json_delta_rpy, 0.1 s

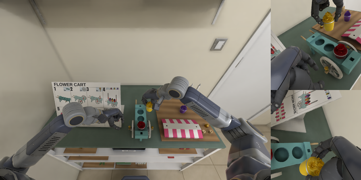R 479 -84 169, 10 -8 -99, 67 74 0, 37, tips 15 17 124, 24 69 125, 6 69 125, -10 43 56, -22 42 51. L 374 81 137, -18 -36 -91, -90 43 0, 14, tips 15 -26 124, 15 -68 126, 7 -44 74, -10 -40 66, -22 -40 59. Base. Head 0 41. Camera 117 0 609, 75 0 -66, 0 -100 0

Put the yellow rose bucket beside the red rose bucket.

{"right": {"position": {"x": -6.5, "y": 8.4, "z": 0.0}, "rotation": {"roll": 0.0, "pitch": 0.0, "yaw": 1.3}, "grip": 0.23}}
